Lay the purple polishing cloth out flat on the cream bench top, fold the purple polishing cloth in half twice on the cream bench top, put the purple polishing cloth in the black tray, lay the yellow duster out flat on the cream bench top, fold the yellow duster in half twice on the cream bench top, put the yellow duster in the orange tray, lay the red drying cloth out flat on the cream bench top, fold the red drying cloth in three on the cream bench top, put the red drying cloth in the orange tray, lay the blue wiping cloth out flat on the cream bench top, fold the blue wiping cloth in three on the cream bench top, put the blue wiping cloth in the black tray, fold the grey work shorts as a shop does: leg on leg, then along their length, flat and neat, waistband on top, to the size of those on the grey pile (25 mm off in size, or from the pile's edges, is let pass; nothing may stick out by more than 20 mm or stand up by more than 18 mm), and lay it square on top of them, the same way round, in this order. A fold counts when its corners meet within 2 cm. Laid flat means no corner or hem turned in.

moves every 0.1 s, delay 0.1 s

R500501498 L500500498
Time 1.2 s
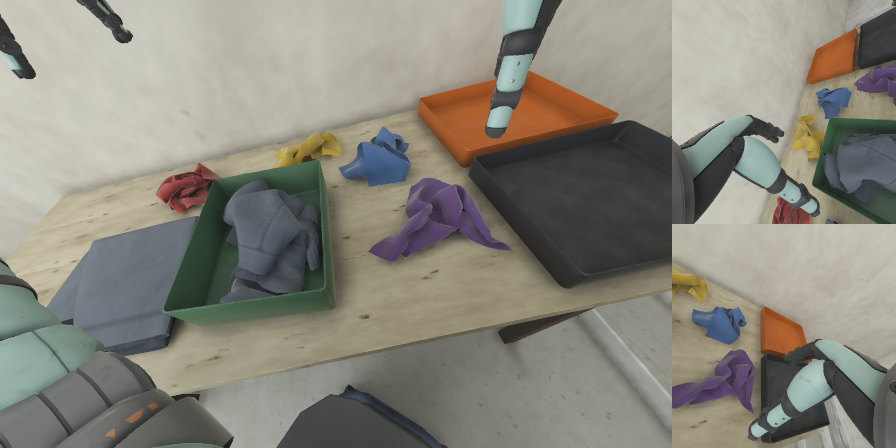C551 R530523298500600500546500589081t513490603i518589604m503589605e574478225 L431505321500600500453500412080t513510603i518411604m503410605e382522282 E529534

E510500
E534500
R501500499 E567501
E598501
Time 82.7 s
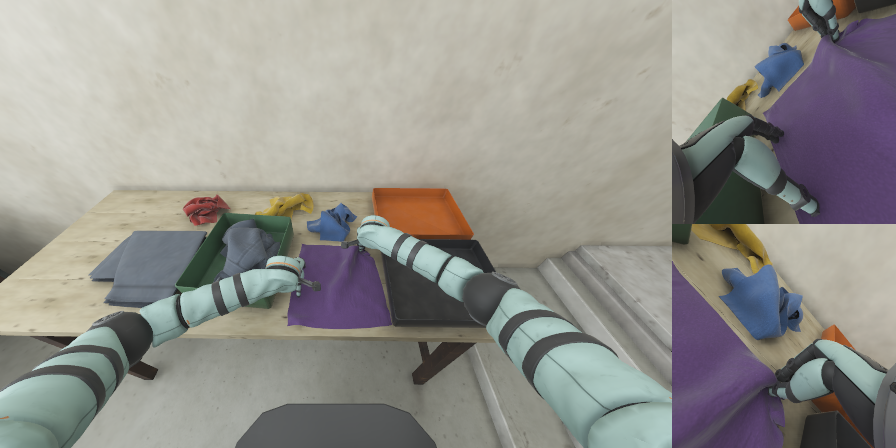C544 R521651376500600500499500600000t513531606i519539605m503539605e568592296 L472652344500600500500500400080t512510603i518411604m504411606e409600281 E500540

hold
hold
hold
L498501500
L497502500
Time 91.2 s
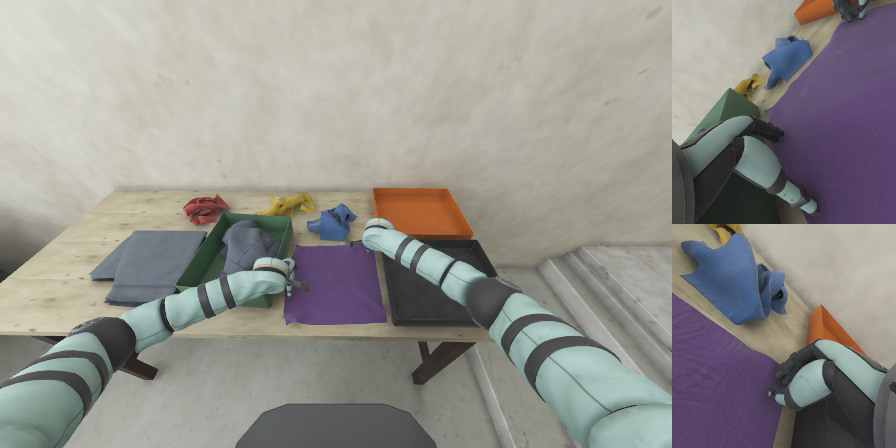C544 R529653376500600500516500599010t513528604i518550605m504551605e570593295 L465653344500600501501501400080t512510603i518411604m503410605e404599279 E500540

R504502503
R504502503i500503501
R504501503t500502499i500500501
R505501503t500506499i500497500m500499500
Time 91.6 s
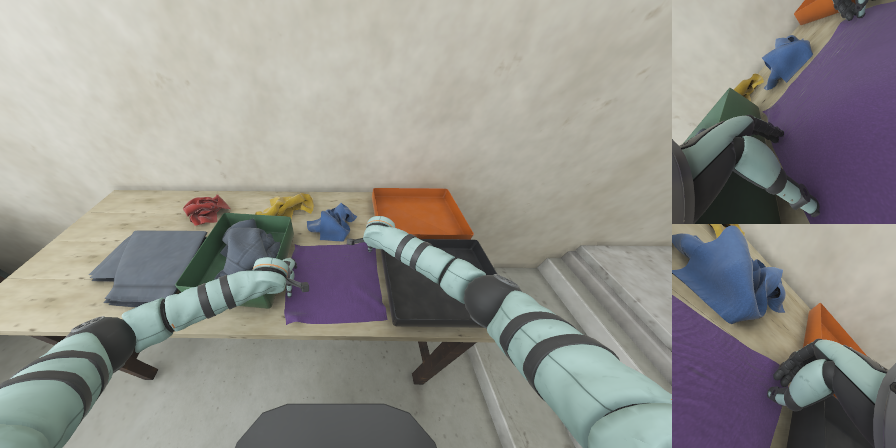C544 R530653377500600499517501599010t513528604i518550605m504550605e569593296 L465653344500600501501501400080t512510603i518411604m504410605e404599279 E500540

R504502502t501510497i500495498m500497499
R503502502t500498501i500503500m500501500
Ri500505501m500502501
R501501500i500507502
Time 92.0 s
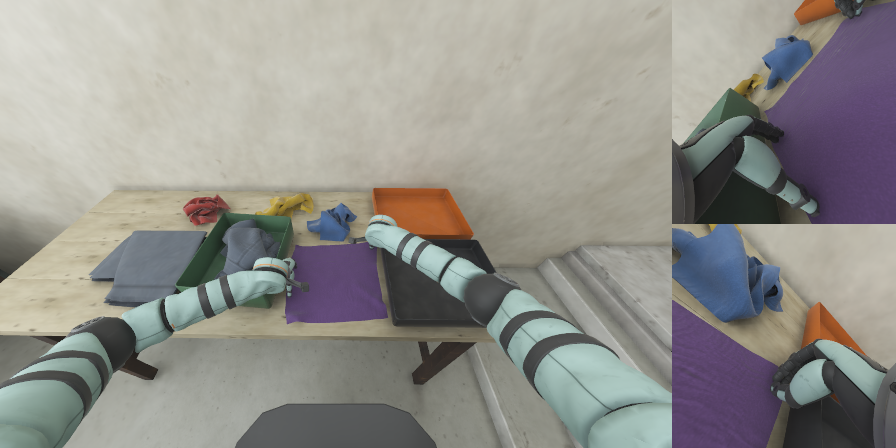C544 R532653379500600499517501599001t513534602i518546604m504548604e569592296 L465653344500600501501501400080t512510603i518411604m504410605e404599279 E500540

Ri500506502m500502502
Rt500498501
Rm499502501
R501502499i500504501 L500501500t500498501i500503501m500503500
R501499499 L500499500t500492501i500508501m500509500
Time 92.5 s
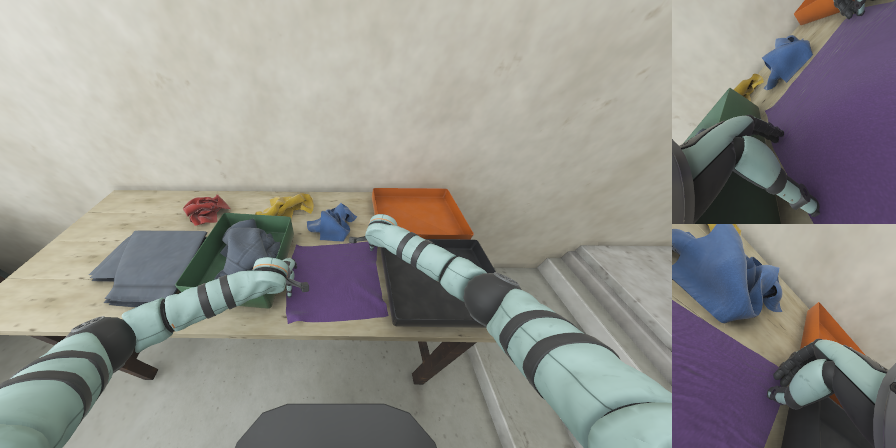C544 R532653379501600499517501599011t513528605i518551605m503550605e569592296 L465653344500600501501501400080t512510603i518411604m504410605e404599279 E500540

R501496499m500502501 L501495500t500488501i500511501m500512500
R500491499i500501500 L501490500t500489501i500512500m500512500
R499487498i500498499m500499499 L500487500t500491500i500511500m500512500
R499485498501499500500i500497499m500499499 L501486499499501501500t500495499i500511500m500511500
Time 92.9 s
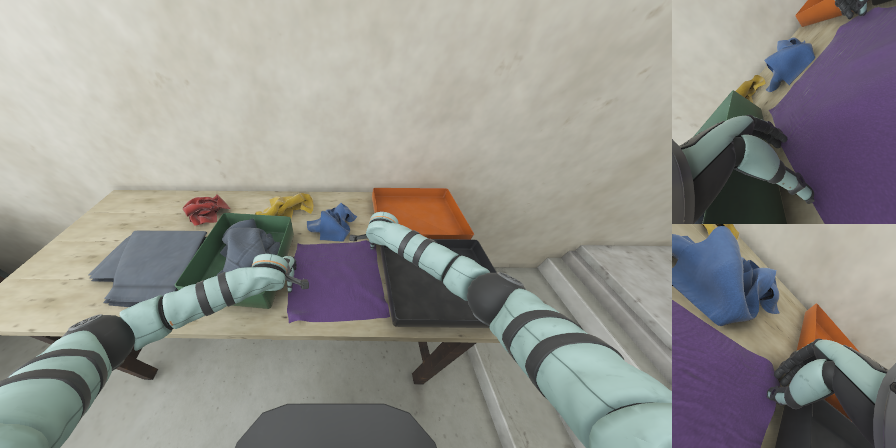C544 R532650378501600499517501599013t513527605i518554606m503552606e570592296 L465649344500600500501500400061t513498606i518425605m504424605e403598279 E500540

R499486498 L501486499t500497498i500505500m500505500
R499485493500499500500 L502485498t500493499i500504500m500504500
R500483487500498500500 L502484495t500491499i500507499m500504499
R501482479500497501500 L503482491t500499500i500501500m500502500
